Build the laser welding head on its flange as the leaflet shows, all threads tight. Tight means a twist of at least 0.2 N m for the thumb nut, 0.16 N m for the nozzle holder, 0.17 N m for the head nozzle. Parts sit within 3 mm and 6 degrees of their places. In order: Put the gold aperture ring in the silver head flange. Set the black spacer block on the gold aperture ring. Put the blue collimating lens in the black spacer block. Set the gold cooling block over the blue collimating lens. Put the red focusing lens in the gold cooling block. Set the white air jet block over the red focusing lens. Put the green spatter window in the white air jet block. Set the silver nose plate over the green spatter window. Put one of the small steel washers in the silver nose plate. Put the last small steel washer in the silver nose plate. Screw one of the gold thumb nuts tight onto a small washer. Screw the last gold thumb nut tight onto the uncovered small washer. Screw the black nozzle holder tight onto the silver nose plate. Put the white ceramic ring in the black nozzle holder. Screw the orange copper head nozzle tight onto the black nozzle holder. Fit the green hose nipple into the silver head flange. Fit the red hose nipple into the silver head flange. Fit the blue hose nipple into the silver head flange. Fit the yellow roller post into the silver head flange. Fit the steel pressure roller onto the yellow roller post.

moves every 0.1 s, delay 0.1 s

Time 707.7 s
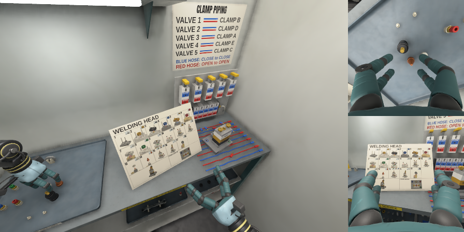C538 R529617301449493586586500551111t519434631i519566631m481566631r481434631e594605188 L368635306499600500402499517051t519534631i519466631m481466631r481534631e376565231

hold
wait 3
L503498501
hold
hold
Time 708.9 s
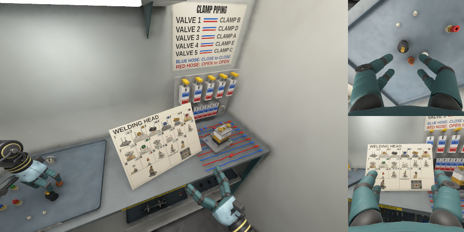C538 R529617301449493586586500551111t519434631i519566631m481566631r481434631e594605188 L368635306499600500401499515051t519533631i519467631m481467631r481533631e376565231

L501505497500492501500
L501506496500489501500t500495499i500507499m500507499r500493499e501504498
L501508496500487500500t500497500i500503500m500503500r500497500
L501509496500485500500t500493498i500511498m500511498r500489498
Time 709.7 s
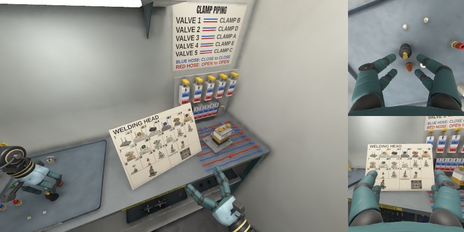C538 R529617301449493586586500551111t519434631i519566631m481566631r481434631e594605188 L368641304499600499400499490041t519529632i519472631m481472631r481528631e377566230

L501513499
L501512500
L501511499
L501508499
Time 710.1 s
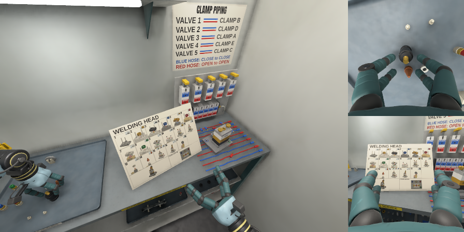C538 R529617301449493586586500551111t519434631i519566631m481566631r481434631e594605188 L368646304499600499401499486042t519529631i519471631m481471631r481529631e376566232

L501505499
L501503499
hold
hold
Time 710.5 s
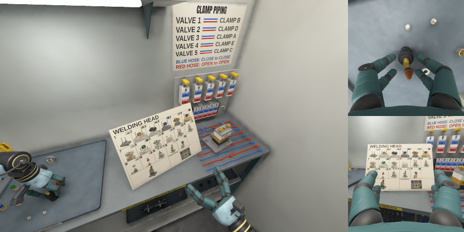C538 R529617301449493586586500551111t519434631i519566631m481566631r481434631e594605188 L368647304499600499401499486042t519529631i519471631m481471631r481529631e376566232

hold
L501499500t500499500i500501500m500501500r500499500
L501498501t500495499i500507499m500507499r500493499
Lt500495500i500505500m500505500r500495500
Lt500495500i500505500m500505500r500495500
Lt500495500i500505500m500504500r500495500
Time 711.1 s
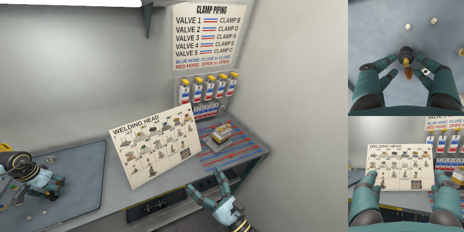C538 R529617301449493586586500551111t519434631i519566631m481566631r481434631e594605188 L368647304499600499401499486033t519525631i519476631m481476631r481524631e376565232

Lt500495500i500505500m500505500r500495500
Lt500495500i500505500m500505500r500495500
Lt500499500i500499500m500505500r500495500
Lt500501500m500505500r500495500
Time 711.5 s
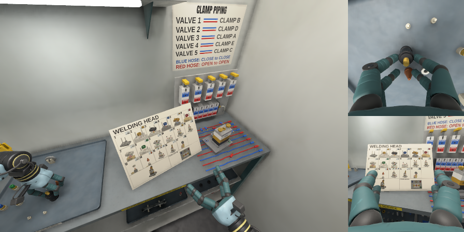C538 R529617301449493586586500551111t519434631i519566631m481566631r481434631e594605188 L368647304499600499401499486026t519521632i519478632m481481631r481519631e376565233

Li500500499m500505500r500495500
Lm500505500r500495500
Li500501500m500505500r500495500
Lm500505500r500495500
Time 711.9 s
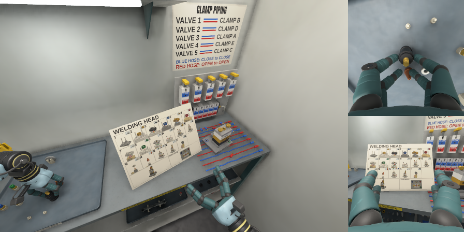C538 R529617301449493586586500551111t519434631i519566631m481566631r481434631e594605188 L368647304499600499401499486028t519522631i519478631m481486631r481513631e376565232

Lm500505500r500495500
Lm500505500r500495500
Lm500505500r500495500
Lm500505500r500495500
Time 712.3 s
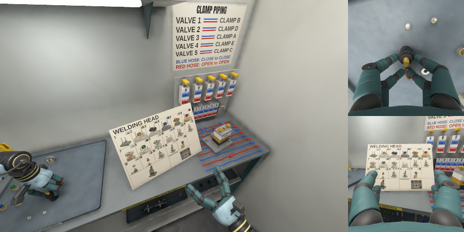C538 R529617301449493586586500551111t519434631i519566631m481566631r481434631e594605188 L368647304499600499401499486029t519522631i519478631m481492631r481508631e376565232

Lt500493498i500510497m500508496r500492496
Lt500486495i500520493m500516491r500484491
Lt500482493i500527489m500523485r500477485
hold
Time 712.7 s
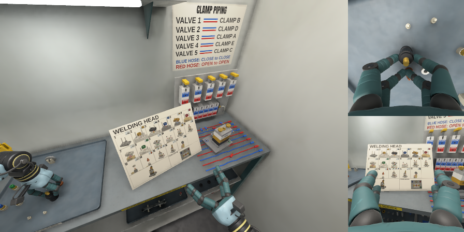C538 R529617301449493586586500551111t519434631i519566631m481566631r481434631e594605188 L368647304499600499401499486023t519519630i519480631m481495630r481505630e376565232

Lr500478486
Lt500486495i500522491m500519489r500481489
Lt500492498i500514495m500512494r500488494
Lt500493498i500512496m500509495r500491495
hold
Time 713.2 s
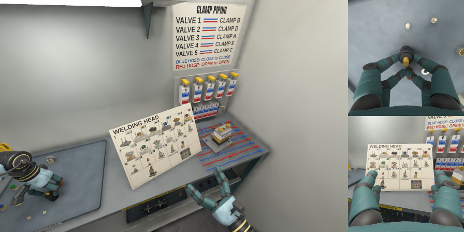C538 R529617301449493586586500551111t519434631i519566631m481566631r481434631e594605188 L368647304499600499401499486024t519520631i519480631m481494630r481505630e376565232

hold
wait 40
L501496499
L501493499
L501488499e501503494
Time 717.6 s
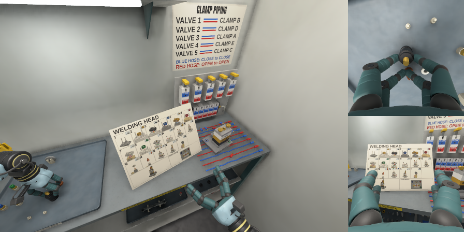C538 R529617301449493586586500551111t519434631i519566631m481566631r481434631e594605188 L368646304499600499401499486024t519520631i519480631m481494630r481506630e376565232

L501484499500501500500
L501479499
L501474499500502500500i500514495m500511495r500489495
L503470499t500490497i500517494m500513493r500487493
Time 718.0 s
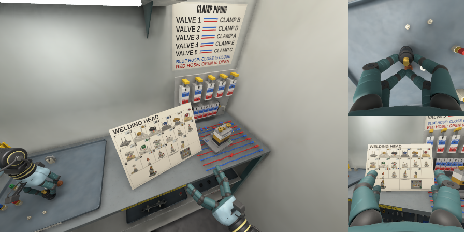C538 R529617301449493586586500551111t519434631i519566631m481566631r481434631e594605188 L368640304499600500401499487024t519520631i519480631m481494630r481506630e377565230

L507467498t500488497i500519493m500516492r500484492
L514466497500501500500t500487496i500522491m500518490r500482490e502501492
L518469496500502500500t500485495i500524490m500520489r500480489
L515478497t500484494i500526488m500522487r500478487
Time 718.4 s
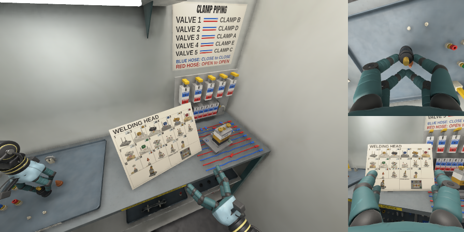C538 R529617301449493586586500551111t519434631i519566631m481566631r481434631e594605188 L371630303499600500401499488023t519520631i519480631m481495630r481505630e377566227

L510488497499501500500
hold
hold
L501499500
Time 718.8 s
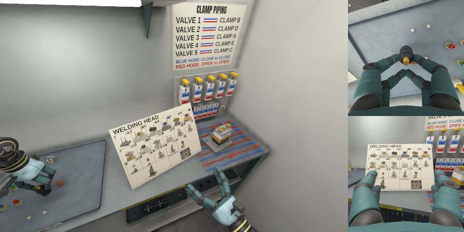C538 R529617301449493586586500551111t519434631i519566631m481566631r481434631e594605188 L373627303499600499401499489023t519519631i519481631m481495630r481505630e377566226

hold
hold
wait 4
L511491499
L520483498500501500500
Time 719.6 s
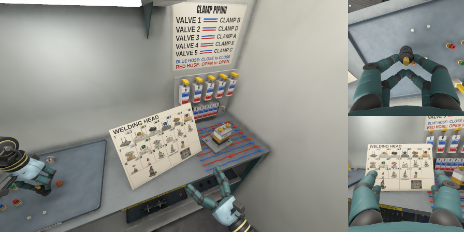C538 R529617301449493586586500551111t519434631i519566631m481566631r481434631e594605188 L373627303499600499401499489023t519519631i519481631m481495630r481505630e377566227

L528477497
L531474497500502500500e501502497
L531474496
L531473495500502500500
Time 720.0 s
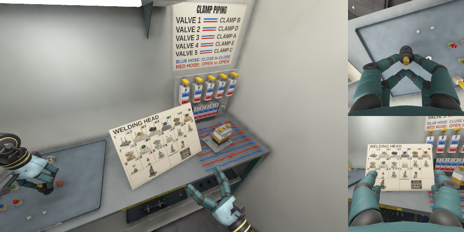C538 R529617301449493586586500551111t519434631i519566631m481566631r481434631e594605188 L381621302499600499400499490023t519519631i519481631m481495630r481505630e378566226

L531473494500502499500
L530472495500502499500
L531473495499502499500
L531473495
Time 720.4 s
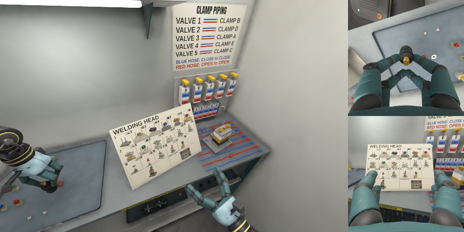C538 R529618301449493586586500551111t519434631i519566631m481566631r481434631e594605188 L392612301499600500400499492023t519519631i519481631m481495630r481505630e378566226

L531474495499502500500
L532475496
L533477497500502500500
L534480498500502499500
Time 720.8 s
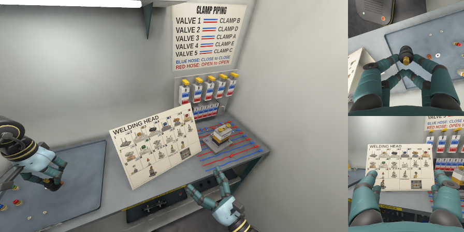C538 R529618301449493586586500551111t519434631i519566631m481566631r481434631e594605188 L401604299499600499400499494022t519519631i519481631m481495630r481505630e377565229

L536483499
L537487500499502499500
L539488501
L540489502499502499500
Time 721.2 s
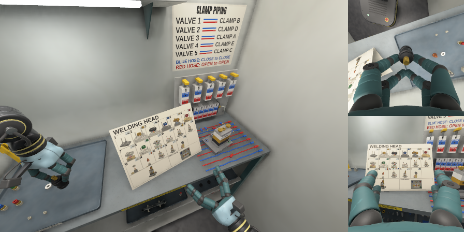C538 R529618301449493586586500551111t519434631i519566631m481566631r481434631e594605188 L411600299499600499400499496022t519519631i519481631m481495630r481505630e376563235

L540489502500502499500
L540490502
L540490501500502499500
L540489501
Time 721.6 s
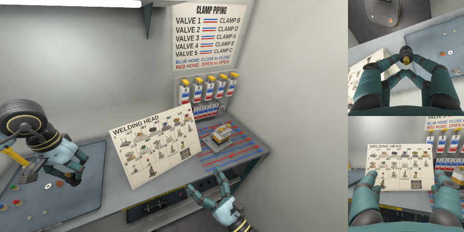C538 R529618301449493586586500551111t519434631i519566631m481566631r481434631e594605188 L424596300499600499400499498022t519519631i519481630m481495630r481505630e375559245

L540489501500502500500
L537489501
L527493500
L516496500500501499500
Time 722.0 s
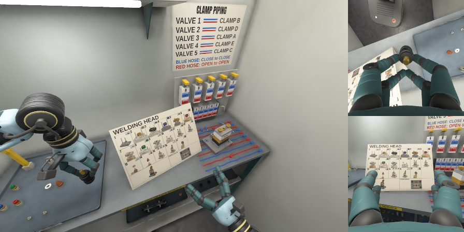C538 R529618301449493586586500551111t519434631i519566631m481566631r481434631e594605188 L435594301499600499400499500022t519519631i519481630m481495630r481505630e377555256

hold
hold
hold
hold
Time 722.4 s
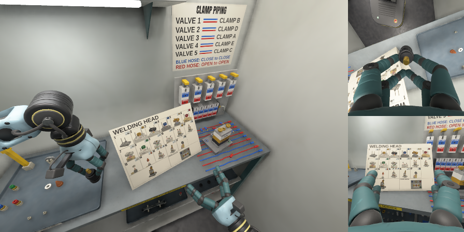C538 R529618301449493586586500551111t519434631i519566631m481566631r481434631e594605188 L437593301499600499400499500022t519519631i519481630m481495630r481505630e377555258

L504499500t500485495i500523490m500520489r500480489
L507500501t500488496i500520492m500517491r500483491
L511501503500501500500t500490497i500517494m500514493r500485493
L515501504t500491497i500515494m500513493r500487493
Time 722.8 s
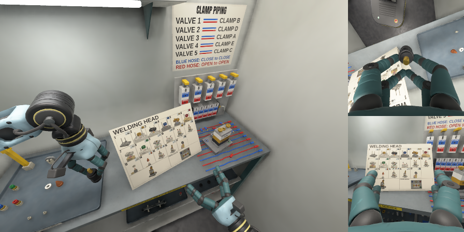C538 R529618301449493586586500551111t519434631i519566631m481566631r481434631e594605188 L439593301500600499400500500023t519520631i519481631m481494630r481505630e377554259

L520502505499501500500t500492497i500514495m500512494r500488494
L524502506499501500500t500492498i500513496m500511495r500489495
L529503508500502500500t500493498m500510495r500490495
L532503509500502500500i500512496
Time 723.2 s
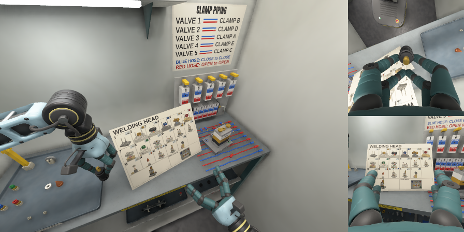C538 R529618301449493586586500551111t519434631i519566631m481566631r481434631e594605188 L447594304499600498400499502023t519520631i519480631m481494630r481505630e380552267

L535503510500502500500
L534504509500502500500i500511496m500509495r500491495
L526503506t500493498m500509496r500491496e516491524
L515501503
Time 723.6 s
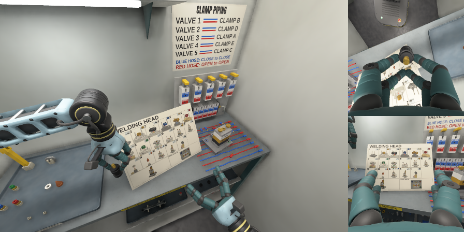C538 R529618301449493586586500551111t519434631i519566631m481566631r481434631e593605188 L456595306499600498400499504024t519520631i519480631m481494630r481506630e386550278

hold
hold
hold
hold
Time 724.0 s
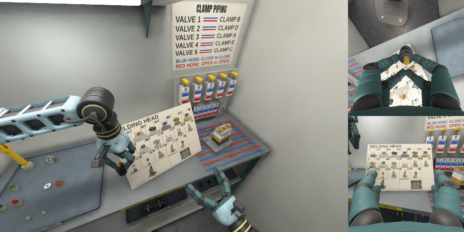C538 R529617301449493586586500551111t519434631i519566631m481566631r481434631e594605188 L457594307499600498400499504024t519520631i519480631m481494630r481506630e387548279

hold
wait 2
L499500498
hold
hold
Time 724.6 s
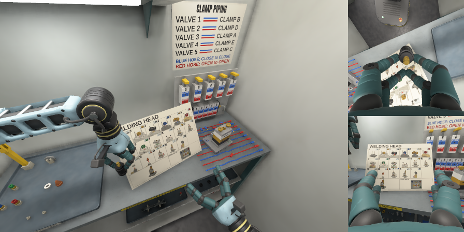C538 R529617301449493586586500551111t519434631i519566631m481566631r481434631e594605188 L457595307499600498400499504024t519520631i519480631m481494630r481506630e387548279

hold
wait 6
L512500502500501500500
L523501506
L533502510499502500500
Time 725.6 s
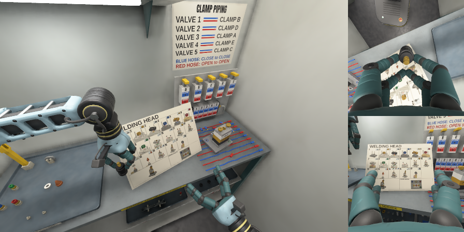C538 R529617301449493586586500551111t519434631i519566631m481566631r481434631e594605188 L461595308499600498400499505024t519520631i519480631m481494630r481506630e389547282

L536502512
L537502513500502500500
L536503513500502500500
L535504513
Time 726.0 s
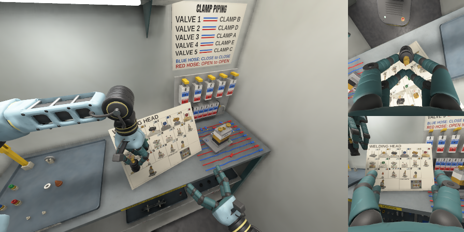C538 R529617301449493586586500551111t519434631i519566631m481566631r481434631e593605187 L470596312498600497400498507023t519520631i519480631m481494630r481506630e398545291

L534504514500502499500
L534505516500502499500
L534506517500503499500
L534507517
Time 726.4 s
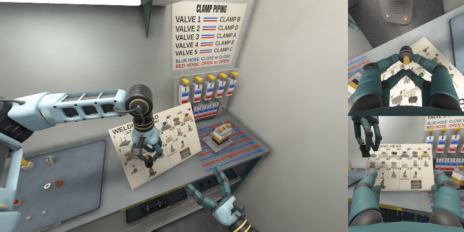C538 R529617301449493586586500551111t519434631i519566631m481566631r481434631e593605187 L481597317498600496400499509023t519520631i519480631m481494630r481506630e408544299

L534507518501502500500
L534507518501502500500
L533507518
L533506519500502499500
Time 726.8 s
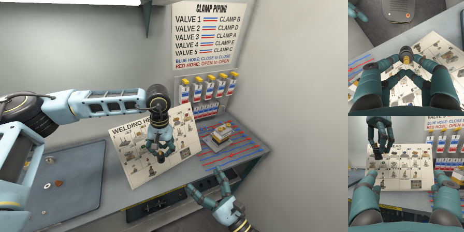C538 R529617301449493586586500551111t519434631i519566631m481566631r481434631e593605187 L491600323498600496401498511023t519520631i519480631m481494630r481506630e419545304

L532506519500503499500
L531507519
L530507518
L528507517501502500500
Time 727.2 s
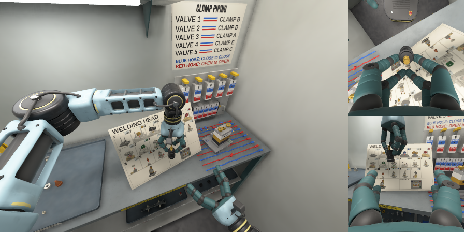C538 R529617301449493586586500551111t519434631i519566631m481566631r481434631e593605187 L501602329498600495401499514023t519520631i519481631m481494630r481506630e429546308

L525506515
L521505513500502500500
L517504510
L513503508
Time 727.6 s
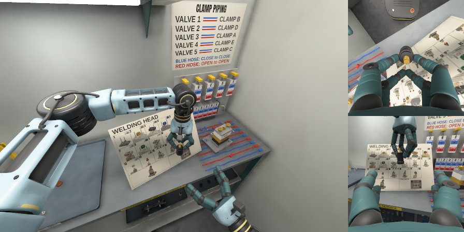C538 R529617301449493586586500551111t519434631i519566631m481566631r481434631e593605187 L509604334497600495401498516023t519520631i519481631m481494630r481506630e438547309

L509502506501501499500
hold
L502500501
hold
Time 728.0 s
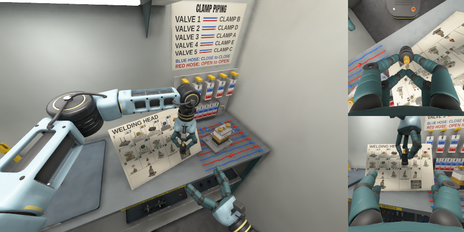C538 R529617301449493586586500551111t519434631i519566631m481566631r481434631e593605187 L511605335498600495401499516023t519520631i519481631m481494630r481506630e441548309

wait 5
L498499499
hold
hold
hold
B501499500
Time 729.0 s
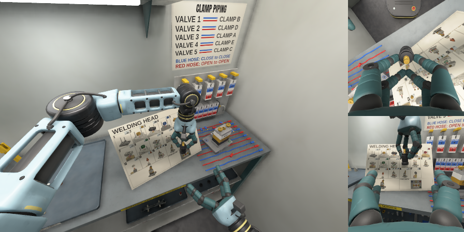C538 R529617301449493586586500551111t519434631i519566631m481566631r481434631e593605187 L511605335498600496401499516023t519520631i519481631m481494630r481506630e440548309

B504495500
B511488500
B519478500
B527469500
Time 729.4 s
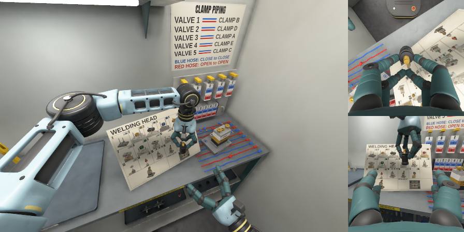C538 R530616301449493586586500551111t519434631i519566631m481566631r481434631e595605189 L512605336499600496401499516023t519520631i519481631m481494630r481506630e442548311

L505501502 B533462499
B538456499
B542452499
B544450500
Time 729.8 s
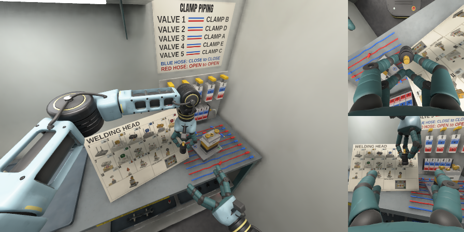C538 R529617301449493586586500551111t519434631i519566631m481566631r481434631e594605188 L511605336498600496401499516023t519520631i519481631m481494630r481506630e441548310

B543450500
B542452500
B539455499
B535460499
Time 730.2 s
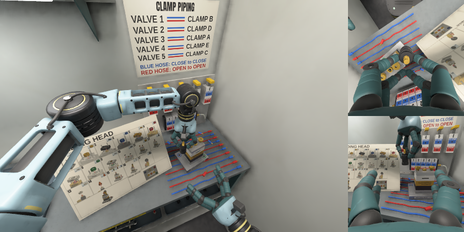C538 R529617300449493586586500551111t519434631i519566631m481566631r481434631e593605187 L511605335498600496401499516023t519520631i519481631m481494630r481506630e440548309

B528467500
B521476500
B514485500
B506493500
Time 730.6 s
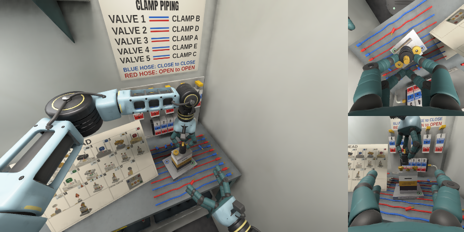C538 R528617300449493586586500551111t519434631i519566631m481566631r481434631e591605186 L510605335498600496401499516023t519520631i519481631m481494630r481506630e438548308

hold
hold
hold
hold
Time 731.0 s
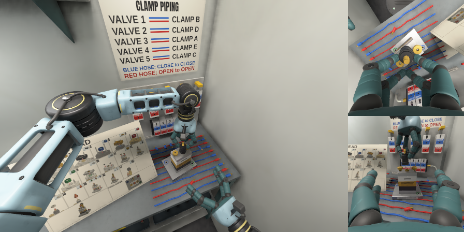C538 R529616301449493586586500551111t519434631i519566631m481566631r481434631e594605188 L511605335498600496401499516023t519520631i519481631m481494630r481506630e441548310

hold
hold
hold
hold
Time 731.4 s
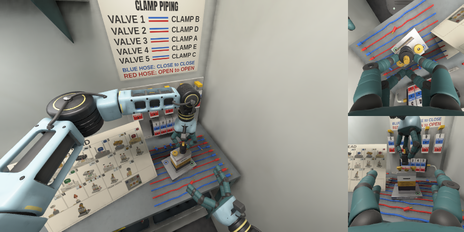C538 R529617301449493586586500551111t519434631i519566631m481566631r481434631e593605187 L511605335498600496401499516023t519520631i519481631m481494630r481506630e440548309

L499500500
L499501502499499500500
L498502504499498500500
L497502505499497500500
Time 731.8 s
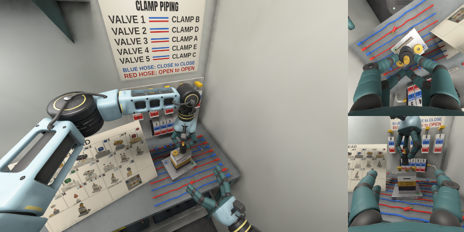C538 R529617301449493586586500551111t519434631i519566631m481566631r481434631e593605187 L511605336498600495401499515023t519520631i519481631m481494630r481506630e441548309

L496503506499496500500
L495504508498495500500
L495504509498494501500
L495505510498494501500
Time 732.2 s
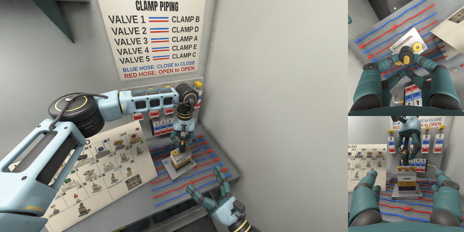C538 R529617301449493586586500551111t519434631i519566631m481566631r481434631e593605187 L510607339498600493401499511023t519520631i519481631m481494630r481506630e441549310

L496506508
L497507505499497500500
L498508502
L499508500
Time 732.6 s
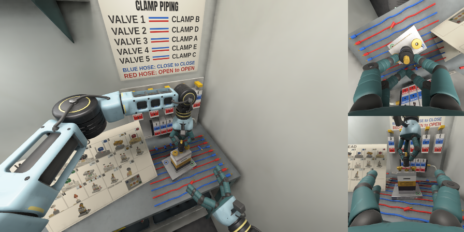C538 R529617301449493586586500551111t519434631i519566631m481566631r481434631e593605187 L509609341498600491400498507023t519520631i519481631m481494630r481506630e442550310

L499507499
L499505499
hold
hold
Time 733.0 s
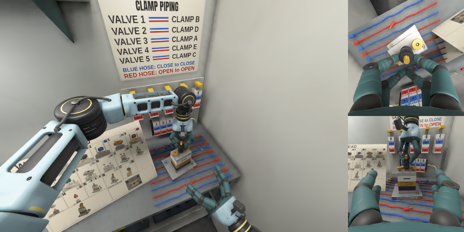C538 R529617301449493586586500551111t519434631i519566631m481566631r481434631e593605187 L509611341498600491400499506023t519520631i519481631m481494630r481506630e442551310

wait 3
L500500499
L501501499
hold
L501502499
L500502499i499510497m500509496
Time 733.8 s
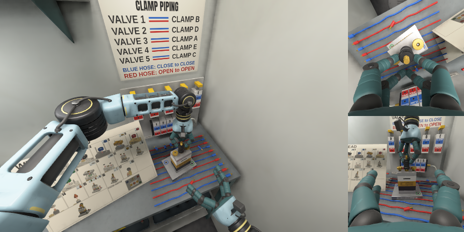C538 R529617301449493586586500551111t519434631i519566631m481566631r481434631e593605187 L509612341498600491400499506023t519520631i519481631m481494630r481506630e442552310

L499502499
L499502499
L499502499
L499503499
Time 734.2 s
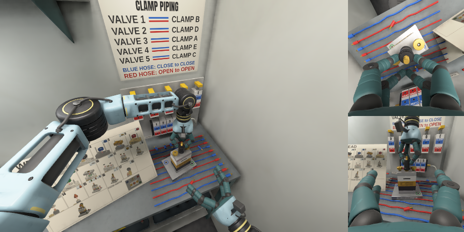C538 R529617301449493586586500551111t519434631i519566631m481566631r481434631e593605187 L510612341498600491400499506023t519520631i519480631m481494630r481506630e442552310

hold
L499502499
L500501498
hold
